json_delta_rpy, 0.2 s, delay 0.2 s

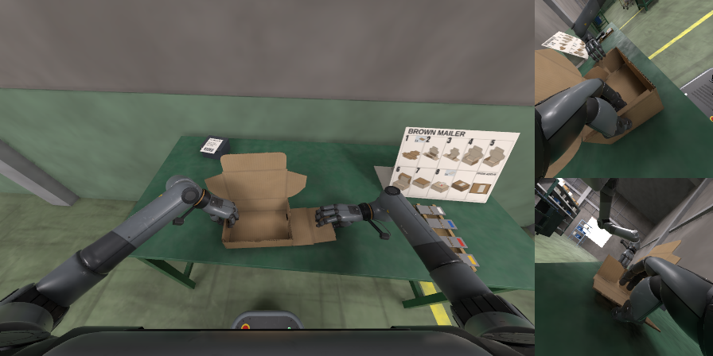R 439 -218 40, -2 67 -75, -2 75 67, 46, tips 17 15 124, 26 78 125, 6 78 124, -15 78 121. L 435 149 60, 0 0 -100, 0 100 0, 3, tips 17 -36 123, 24 -56 124, 6 -56 124, -13 -56 120. Base. Head 0 49. Camera 126 -1 667, 66 0 -75, 0 -100 0

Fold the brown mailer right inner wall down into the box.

{"right": {"position": {"x": 0.6, "y": 0.9, "z": 2.8}, "grip": 0.47}, "left": {"grip": 0.00}}
